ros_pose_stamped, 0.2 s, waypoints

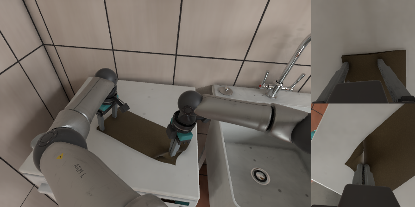R 355 194 16, -7 13 -99, 91 42 -1, 3. L 456 467 16, 6 17 -98, 93 -36 -1, 66. Camera 30 215 553, 72 10 -69, 14 -99 1
right_pose: {position: {x: 0.3552, y: 0.1945, z: 0.0165}, orientation: {x: -0.537, y: -0.841, z: -0.036, w: 0.065}}
right_gripper: {position: 0.0028}
left_pose: {position: {x: 0.4561, y: 0.4666, z: 0.0162}, orientation: {x: -0.820, y: -0.565, z: -0.073, w: 0.054}}
left_gripper: {position: 0.0664}

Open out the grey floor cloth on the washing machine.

right_pose: {position: {x: 0.3552, y: 0.1945, z: 0.0185}, orientation: {x: -0.537, y: -0.840, z: -0.036, w: 0.065}}
right_gripper: {position: 0.0050}
left_pose: {position: {x: 0.4565, y: 0.4663, z: 0.0157}, orientation: {x: -0.820, y: -0.565, z: -0.072, w: 0.054}}
